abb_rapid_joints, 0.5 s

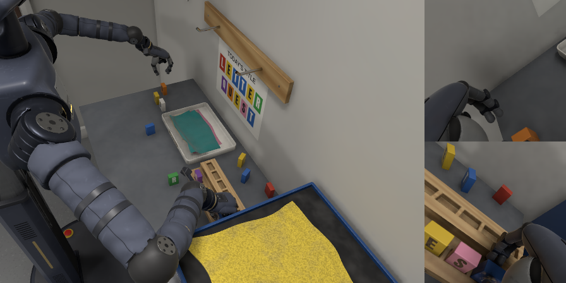R joints 55 62 -96 109 17 -47 80, 479 -274 54, 1 0 -100, 100 4 1, 24, tips 15 27 124, 23 66 125, 7 66 125, -10 41 59, -22 41 52. L joints 17 71 -33 92 56 -41 24, 522 475 121, 0 0 -100, -100 -5 0, 32, tips 15 -23 124, 24 -71 125, 6 -71 126, -10 -40 66, -21 -39 59. Torso joints 745. Base. Camera 179 -794 1011, 30 63 -72, 92 -40 4
T_ROB_R: MoveAbsJ [54.6,61.8,-95.9,109.1,16.6,-46.5,79.9], vmax, fine, tool0;
T_ROB_R: g_MoveTo 24.5;
T_ROB_R: Set_thumb [15.2,26.8,124.4];
T_ROB_R: Set_index [23.3,66.4,125.2];
T_ROB_R: Set_middle [6.9,66.1,124.9];
T_ROB_R: Set_ring [-10.1,41.0,59.0];
T_ROB_R: Set_little [-22.1,40.8,51.8];
T_ROB_L: MoveAbsJ [16.7,70.9,-33.0,92.3,56.0,-41.1,24.0], vmax, fine, tool0;
T_ROB_L: g_MoveTo 32.4;
T_ROB_L: Set_thumb [15.0,-23.3,124.4];
T_ROB_L: Set_index [23.8,-70.7,125.5];
T_ROB_L: Set_middle [6.4,-70.7,125.6];
T_ROB_L: Set_ring [-9.7,-39.9,65.7];
T_ROB_L: Set_little [-21.0,-39.0,59.4];
Set_torso [744.5];
Set_base [0.0,0.0,0.0];

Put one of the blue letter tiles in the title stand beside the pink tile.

T_ROB_R: MoveAbsJ [55.4,62.8,-95.6,110.7,17.9,-47.3,78.9], vmax, fine, tool0;
T_ROB_R: g_MoveTo 25.5;
T_ROB_R: Set_thumb [15.3,27.0,124.5];
T_ROB_R: Set_index [23.2,66.1,125.1];
T_ROB_R: Set_middle [7.0,67.3,125.3];
T_ROB_R: Set_ring [-10.1,41.0,62.2];
T_ROB_R: Set_little [-21.3,40.2,56.0];
T_ROB_L: g_MoveTo 31.8;
T_ROB_L: Set_thumb [15.1,-23.3,124.4];
T_ROB_L: Set_index [23.8,-70.5,125.1];
T_ROB_L: Set_middle [6.4,-70.8,125.6];
T_ROB_L: Set_ring [-9.8,-40.0,65.4];
T_ROB_L: Set_little [-20.8,-39.0,59.5];
Set_base [0.1,0.0,0.0];
